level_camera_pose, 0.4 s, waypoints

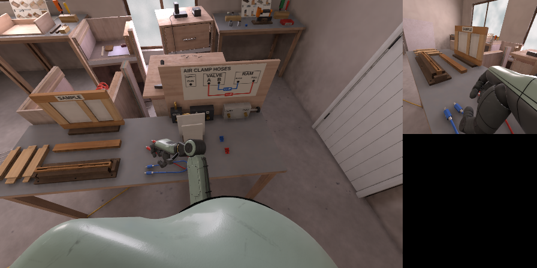R -222 717 373, -47 85 -22, -62 -15 77, 12, tips 22 34 128, 23 77 130, 8 52 89, -13 48 79. Base. Head 28 53. Camera 1601, 0 80 60, 100 0 0
R444679343453585478438485577012t500500500i500500500m500500500r500500500 B500500500 E500500

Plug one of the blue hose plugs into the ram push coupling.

R436693343456584467436496577015t500499501i500503501m500500501
